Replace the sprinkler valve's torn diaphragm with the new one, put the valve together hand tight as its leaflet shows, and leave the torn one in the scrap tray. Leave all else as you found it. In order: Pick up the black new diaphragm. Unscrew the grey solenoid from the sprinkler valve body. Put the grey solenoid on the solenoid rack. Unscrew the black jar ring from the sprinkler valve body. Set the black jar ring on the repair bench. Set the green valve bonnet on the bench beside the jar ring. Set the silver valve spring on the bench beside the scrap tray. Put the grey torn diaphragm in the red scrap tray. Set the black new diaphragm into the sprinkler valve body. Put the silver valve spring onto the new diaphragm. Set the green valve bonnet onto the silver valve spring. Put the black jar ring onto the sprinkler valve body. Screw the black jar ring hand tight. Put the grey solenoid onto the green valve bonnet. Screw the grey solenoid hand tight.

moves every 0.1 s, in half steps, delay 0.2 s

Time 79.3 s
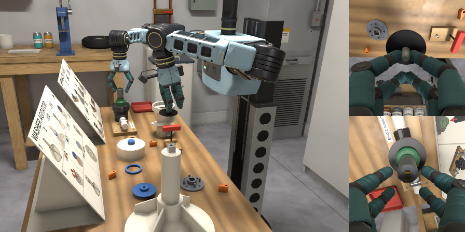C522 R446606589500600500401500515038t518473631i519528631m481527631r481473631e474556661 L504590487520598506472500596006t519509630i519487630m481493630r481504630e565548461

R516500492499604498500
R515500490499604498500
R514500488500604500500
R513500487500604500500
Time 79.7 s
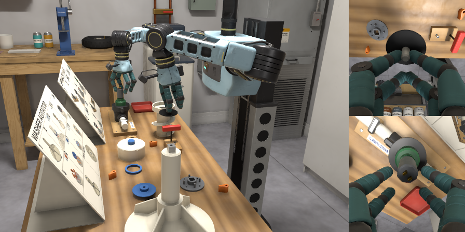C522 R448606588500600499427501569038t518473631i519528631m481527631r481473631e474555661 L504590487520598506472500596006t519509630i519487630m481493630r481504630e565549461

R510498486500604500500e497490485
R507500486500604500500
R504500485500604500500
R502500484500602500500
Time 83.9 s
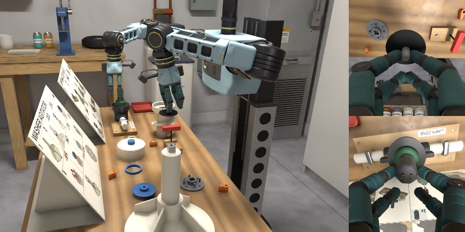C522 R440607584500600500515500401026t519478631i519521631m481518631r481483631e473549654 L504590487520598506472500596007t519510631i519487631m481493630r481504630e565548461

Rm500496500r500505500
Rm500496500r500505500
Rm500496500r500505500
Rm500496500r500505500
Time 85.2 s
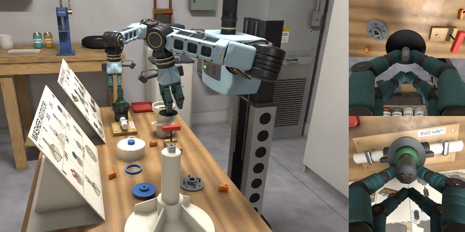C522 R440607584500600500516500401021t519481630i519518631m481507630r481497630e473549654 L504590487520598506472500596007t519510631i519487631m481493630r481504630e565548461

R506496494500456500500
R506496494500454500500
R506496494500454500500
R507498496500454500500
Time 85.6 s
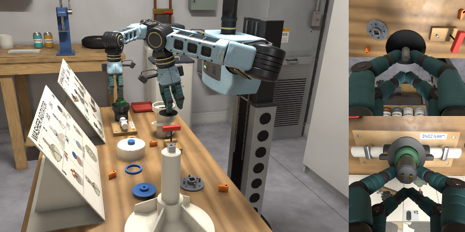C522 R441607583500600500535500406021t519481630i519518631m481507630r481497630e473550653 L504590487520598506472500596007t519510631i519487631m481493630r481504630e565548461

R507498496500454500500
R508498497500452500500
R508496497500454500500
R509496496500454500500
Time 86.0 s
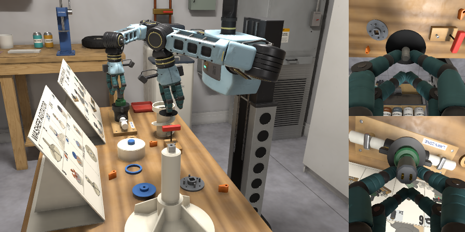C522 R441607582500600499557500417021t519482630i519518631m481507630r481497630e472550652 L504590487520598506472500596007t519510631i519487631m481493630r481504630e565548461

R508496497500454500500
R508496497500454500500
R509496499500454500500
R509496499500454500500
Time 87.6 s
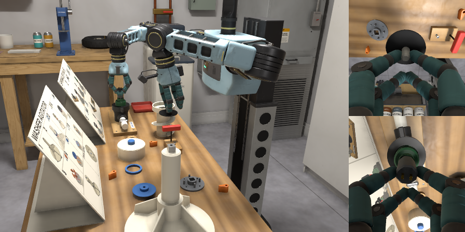C522 R446607580501600499599499516021t519482630i519518631m481507630r481497630e472552653 L504590487520598506472500596007t519510631i519487631m481493630r481504630e565548461

R511494505500454500500
R508494504500464500500
R505494504500478500500
hold
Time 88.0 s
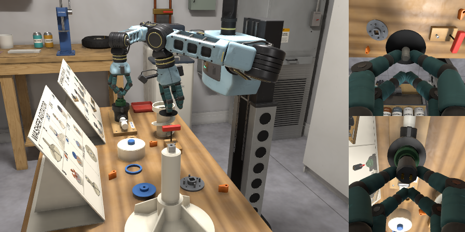C522 R447607581501600499591500542021t519482630i519518631m481507630r481497630e472552653 L504590487520598506472500596007t519510631i519487631m481493630r481504630e565549461

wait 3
Rt500525489i500462476
hold
hold
R504494502501484502500
R508494504501468502500
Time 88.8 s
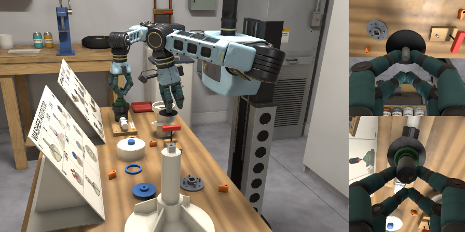C522 R448607581501600499588500548021t519482630i519518631m481507630r481497630e472552653 L504590487520598506472500596007t519510631i519487631m481493630r481504630e565549461

R509494506499454503500
R509494506498450501500
R507494507500450500500
R507494507500450500500
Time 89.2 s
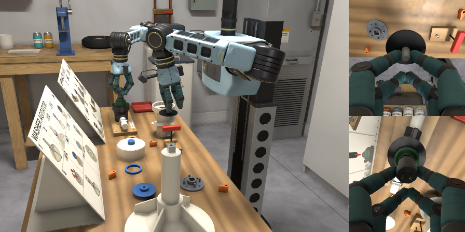C522 R448607581500600499578500563021t519482630i519519631m481507630r481497630e473553654 L504590487520598506472500596007t519510631i519487631m481493630r481504630e565549461

R507494507501450502500
R506494508501450502500
R506494508501450502500
R504494509500452500500
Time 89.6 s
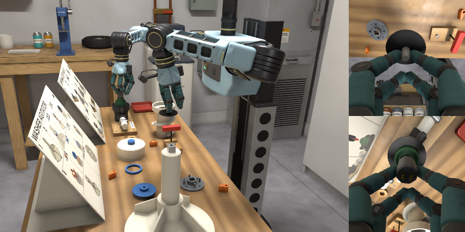C522 R449607582501600499556500583021t519482630i519519631m481507630r481497630e473553655 L504590487520598506472500596007t519510631i519487631m481493630r481504630e565549461

R504494509498452501500
R504494509498450501500
R504496509499450503500
R504494509499450503500
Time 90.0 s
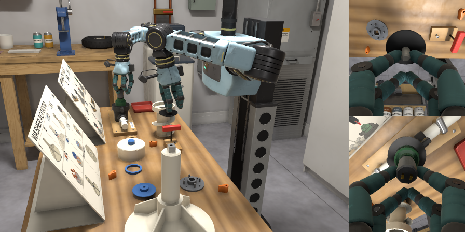C522 R450607584501600499530500595021t519482630i519519631m481507630r481497630e473554657 L504590487520598506472500596007t519510631i519487631m481493630r481504630e565549461

R501494509501450502500
R501494509500450500500e501496504
R501494509500450500500
R501496509498452501500
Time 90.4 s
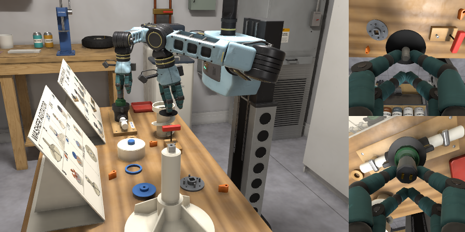C522 R450607585501600500501500600021t519482630i519519631m481507630r481497630e473554658 L504590487520598506472500596007t519510631i519487631m481493630r481504630e565549461

R501496509499452503500
R501494509499452503500
R499494510498450501500
R498494508500450500500
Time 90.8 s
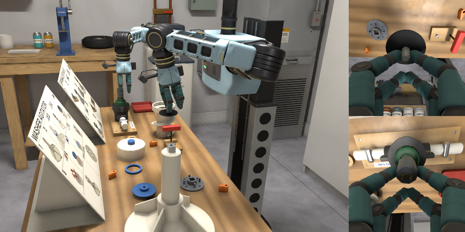C522 R450607586501600500472500596020t519482630i519519631m481507630r481497630e473554659 L504590487520598506472500596007t519510631i519487631m481493630r481504630e565548461

R498494508500450500500
R498496508500450500500
R496500508498450501500
R496500508498452501500
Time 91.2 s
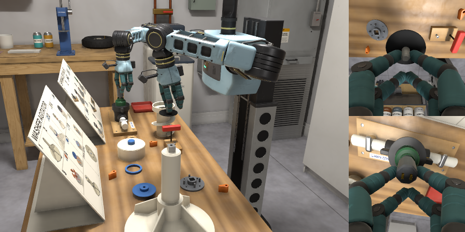C522 R449606587501600500446501584020t519482630i519519631m481507630r481497630e474555660 L504590487520598506472500596007t519510631i519487631m481493630r481504630e565548461

R496500508500452500500
R496500508500452500500
R496500508500450500500
R494500506498450501500
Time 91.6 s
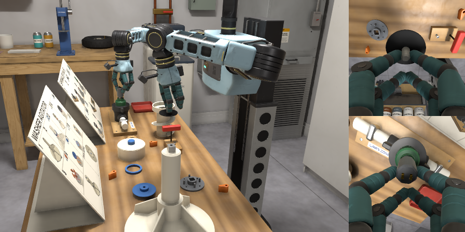C522 R448606589501600500424501565020t519482630i519519631m481507630r481497630e474556661 L504590487520598506472500596007t519510631i519487631m481493630r481504630e565548461

R494498506500450500500t500524489i501461475
R495498503500452500500
R495498503500452500500
R495498503498452501500
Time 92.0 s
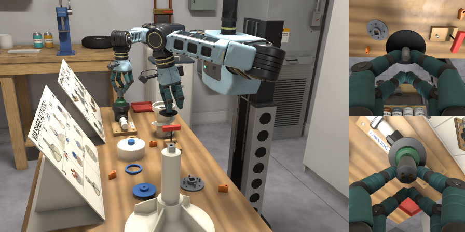C522 R447606589501600499410501543020t519482630i519518631m481507630r481497630e474556661 L504590487520598506472500596007t519510631i519487631m481493630r481504630e565548461

R493498504498450501500e499496496
R492498503500450500500
R494496502501450502500
R493496500501450502500
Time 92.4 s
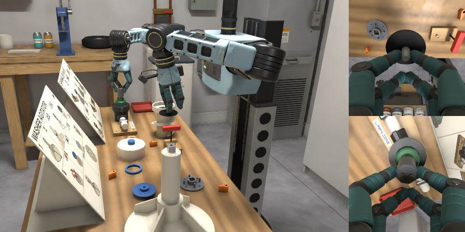C522 R445606590501600499401501512020t519482630i519518631m481507630r481497630e474556661 L504590487520598506472500596007t519510631i519487631m481493630r481504630e565549461

R493498500498450501500
R493500500500452500500
R493500500500452500500
R493500500500454500500
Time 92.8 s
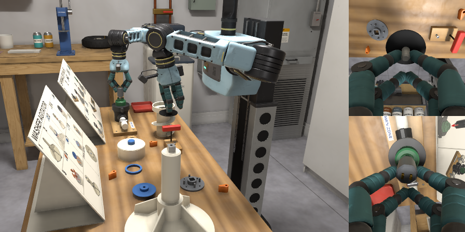C522 R444606589500600500402500482020t519482630i519518631m481507630r481497630e474556660 L504590487520598506472500596007t519510631i519487631m481493630r481504630e565549461

R496498501498468501500
hold
Rt499524489i501462475
Ri501461475
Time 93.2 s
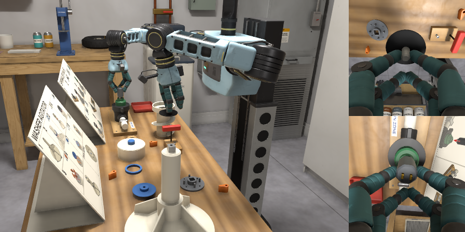C522 R443606589500600500408500460020t519482630i519518631m481507630r481497630e473557660 L504590487520598506472500596007t519510631i519487631m481493630r481504630e565549461

R501498502500500500500i501461475
Rt500524489i501462475
Ri501462475
hold
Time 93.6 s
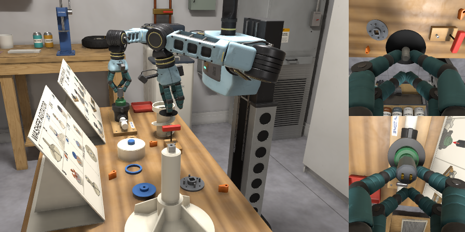C522 R443606589500600499409500459020t518482630i519518631m481507630r481497630e473557660 L504590487520598506472500596007t519510631i519487631m481493630r481504630e565549461

hold
R502496503
R504492502
R504486502
R504478502500504500500
R504470502500516500500
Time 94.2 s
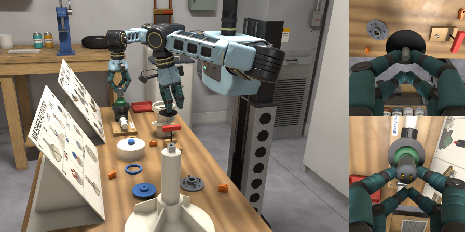C522 R443606589500600499409500459020t518482630i519518630m481507630r481497630e473556660 L504590487520598506472500596007t519510631i519487631m481493630r481504630e565549461

R507466500500532500500
R512468497500542500500
R515472490500548500500
R518484481500548500500
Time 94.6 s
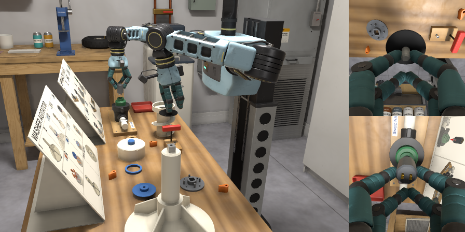C522 R443601589500600499405500469020t518482630i519518630m481507630r481497630e474554660 L504590487520598506472500596007t519510631i519487631m481493630r481504630e565549461

R522496471500550500500
R524504464500548500500
R526506463500550500500e494492470
R526506463500548500500
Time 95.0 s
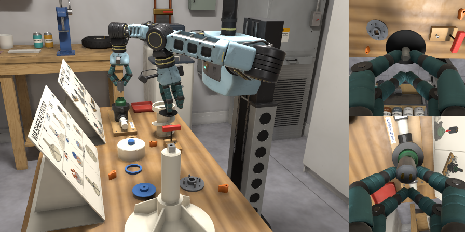C522 R446598585500600500400500497020t518482630i519518630m481507630r481497630e473553657 L504590487520598506472500596007t519510631i519487631m481493630r481504630e565549461

R524508464500550500500
R526510463500548500500
R525510462498550501500
R525510462498548501500
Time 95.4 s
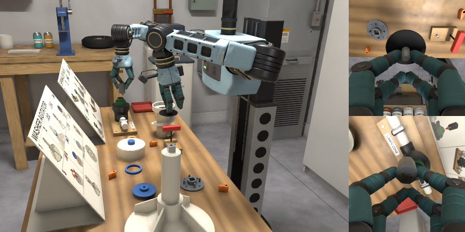C522 R450600580500600500403500523020t518482630i519518630m481507630r481497630e472552653 L504590487520598506472500596007t519510631i519487631m481493630r481504630e565548461

R525510462498548501500
R525510462500548500500
R524512460500550500500
R523512458499550498500
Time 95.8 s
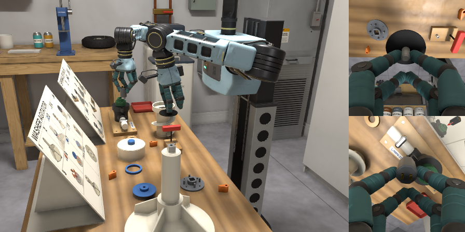C522 R454602572500600500415499552020t518482630i519518630m481507630r481497630e472552646 L504590487520598506472500596007t519510631i519487631m481493630r481504630e565548461

R523512458497550499500
R521512460498548501500
R521514460498548501500
R521516460500548500500
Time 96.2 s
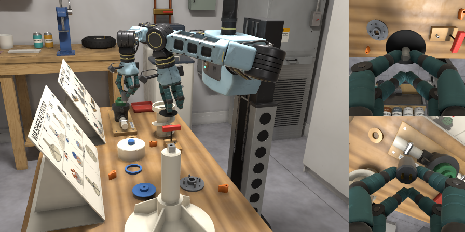C522 R457604564500600500434500575020t518482630i519518630m481507630r481497630e471552639 L504590487520598506472500596007t519510631i519487631m481493630r481504630e565548461

R523518458500550500500
R523518458498550501500
R522518461498550501500
R521518462498548501500
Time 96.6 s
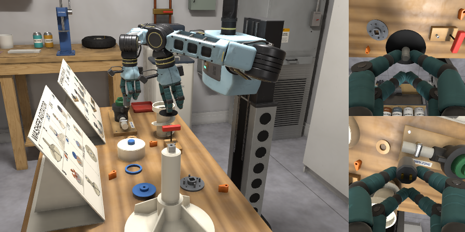C522 R460607558500600501455500589020t518482630i519518630m481507630r481497630e472553634 L504590487520598506472500596007t519510631i519487631m481493630r481504630e565548461

R519520463500548500500
R518522462500548500500e511502459
R515524461498550501500
R513526465498550501500
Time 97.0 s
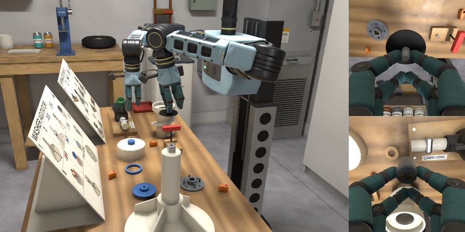C522 R464610551500600500482500598020t518482630i519518630m481507630r481497630e473554627 L504590487520598506472500596007t519510631i519487631m481493630r481504630e565548461

R511526466498550501500
R510530472498548501500
R507530474498548501500
R504532478498548501500
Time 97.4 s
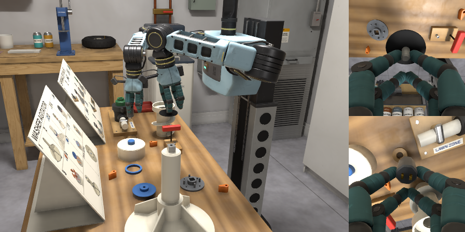C522 R466615544500600500516500599020t518482630i519518630m481507630r481497630e475556619 L504590487520598506472500596007t519510631i519487631m481493630r481504630e565548461

R502534482500546500500
R503532486500536500500
R502528489498524501500
R503520493498512501500
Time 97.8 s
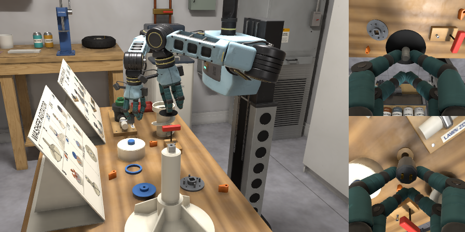C522 R467621540500600500539500592020t518482630i519518630m481507630r481497630e476558615 L504590487520598506472500596007t519510631i519487631m481493630r481504630e565548461

R503514498
hold
hold
hold
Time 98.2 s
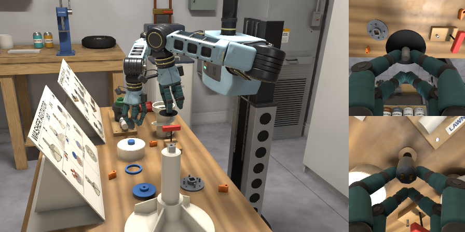C522 R467625538500600500549500587020t518482630i519518630m481507630r481497630e477560613 L504590487520598506472500596007t519510631i519487631m481493630r481504630e565548461

hold
R501502504
R502506506
R502512506
R502512506
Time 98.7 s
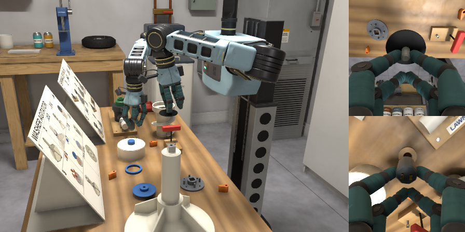C522 R467626538500600500549500587020t518482630i519518630m481507630r481497630e477560613 L504590487520598506472500596007t519510631i519487631m481493630r481504630e565548461

R501512504
R501512504i499461474
R501512504
R501514504
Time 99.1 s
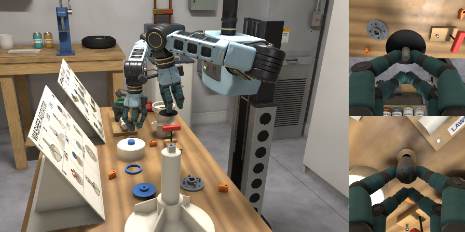C522 R467628539500600500549500587020t518482630i519518630m481507630r481497630e477561614 L504590487520598506472500596007t519510631i519487631m481493630r481504630e565548461

R501514504
R502512503
R504510502
R503508501
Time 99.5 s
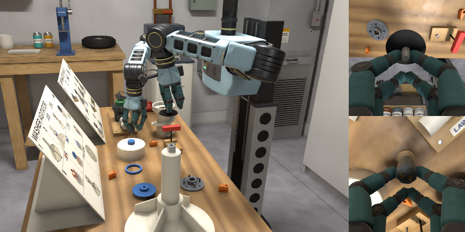C522 R467631539500600500549500587020t518482630i519518630m481507630r481497630e477563614 L504590487520598506472500596007t519510631i519487631m481493630r481504630e565548461

R501508502
R499508503
R499508503
R502508503
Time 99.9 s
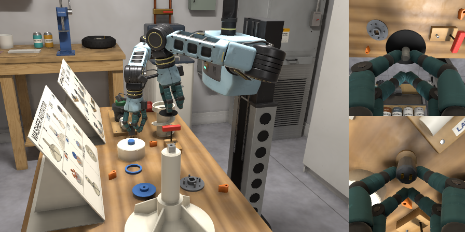C522 R467632539500600500549500587020t518482630i519518630m481507630r481497630e477564613 L504590487520598506472500596007t519510631i519487631m481493630r481504630e565548461

R502508503
R502506503
R501506502
R501506502
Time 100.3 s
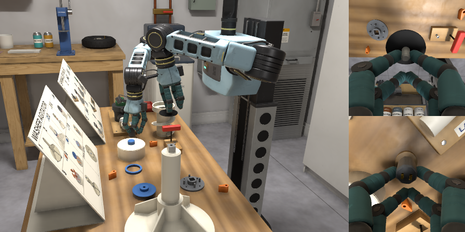C522 R467634539500600500549500587020t518482630i519518630m481507630r481497630e477564613 L504590487520598506472500596007t519510631i519487631m481493630r481504630e565548461

R502506503
R502504503t501524490i499461474
R502504503i499461474
R502504503i499461474
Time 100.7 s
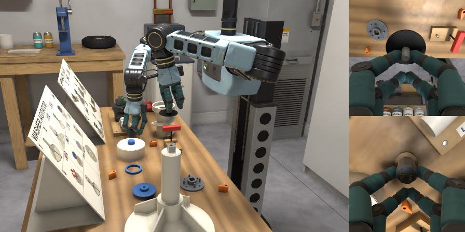C522 R467635539500600500549500587020t518481630i519518630m481507630r481497630e477565613 L504590487520598506472500596007t519510631i519487631m481493630r481504630e565548461

R501504504t500524489i499462474 Lt500493497i500508497
Ri499462475
R499502503i499462475
hold
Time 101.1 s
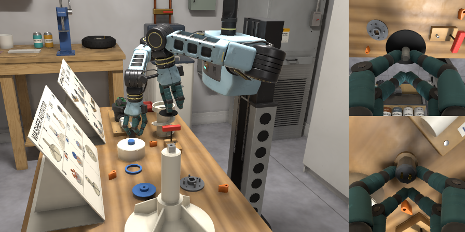C522 R467636539500600500549500587020t519481631i519518630m481507630r481497630e477565613 L504590487520598506472500596007t519510631i519486631m481493630r481504630e565548461

hold
R501498504
hold
hold
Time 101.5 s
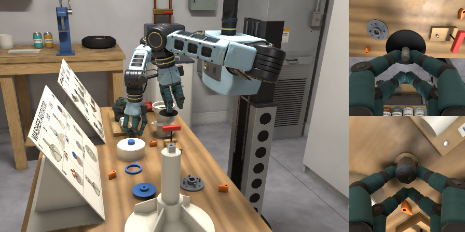C522 R467636539500600500549500587020t519481631i519518630m481507630r481497630e477565613 L504590487520598506472500596007t519509630i519486631m481493630r481504630e565548461

hold
hold
hold
R501500502t500514495i499477489m500480488r500520487
Rt500501499i500498499m500498499r500502499
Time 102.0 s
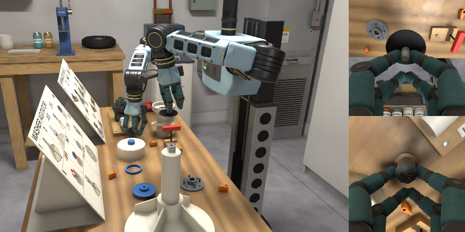C522 R467636539500600500549500587020t519481631i519518630m481507630r481497630e477565613 L504590487520598506472500596007t519509630i519486631m481493630r481504630e565548461

Rt500498500i500502500m500502500r500498500
Rt500496500i500504500m500504500r500496500
Rt500494500i500506500m500511500r500489500
Rt500494500i500507500m500512500r500484500
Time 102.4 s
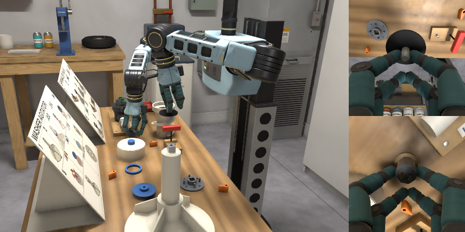C522 R467636539500600500549500587026t519478631i519521630m481509630r481494630e477565613 L504590487520598506472500596007t519509630i519486631m481493630r481504630e565548461

Rt500499501i500503501m500511501r500486501
Rt500503501i500499501r500490501
Rt500497500i500504500m500510500r500488500
Ri500505500m500509500
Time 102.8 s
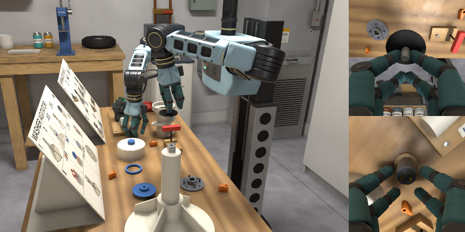C522 R467636539500600500549500587034t519475631i519525631m481521631r481480631e477565613 L504590487520598506472500596007t519509630i519486631m481493630r481504630e565548461

Rr500493500
hold
Rt500498500i500502500m500502500r500498500
hold
R502496503
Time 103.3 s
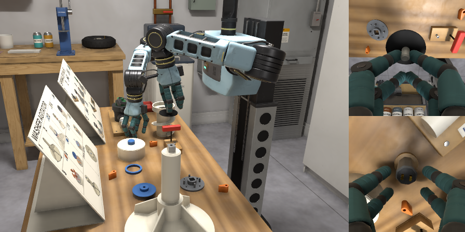C522 R467636539500600500549500587045t519469631i519530631m481530631r481470631e477565613 L504590487520598506472500596007t519509630i519486631m481493630r481504630e565548461

R504490502
R503480501
R503468501
R501456502
R501444504
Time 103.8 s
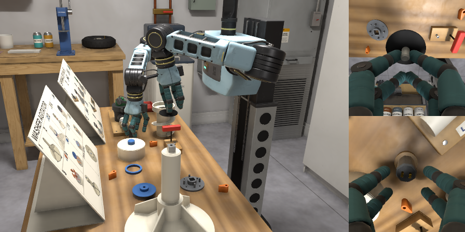C522 R467633539500600500549500587045t519469631i519531631m481530631r481469631e477564613 L504590487520598506472500596007t519509630i519486631m481493630r481504630e565548461

R501446504
R501464504
R502482503
hold
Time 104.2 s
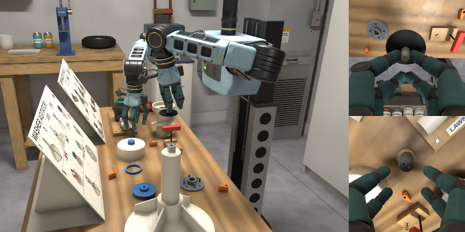C522 R467625539500600500549500587045t519469631i519531631m481530631r481469631e476560614 L504590487520598506472500596007t519509630i519486631m481493630r481504630e565548461

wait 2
R499498503
R499494503
R499488506500504500500
R498480508500510500500
R495474511500524500500
